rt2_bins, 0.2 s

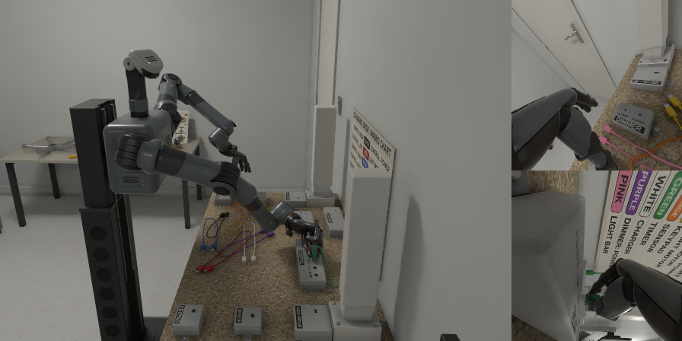R 661 -165 67, 2 -90 -44, 95 -12 29, 0, tips 17 35 124, 24 56 125, 6 45 64, -14 43 57. L 370 411 148, 10 -6 -99, -56 -83 -1, 96, tips 17 13 122, 29 -106 123, 6 -107 125, -18 -107 121. Base. Camera 497 -1399 808, -3 94 -34, 100 3 0

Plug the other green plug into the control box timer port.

0 128 129 127 132 128 128 255 128 128 128 128 128 128 128 128 128 128 128 128 128 128 128 128 128 128 0 128 128 128 128 128 128 128 128 128 128 128 128 128 128 128
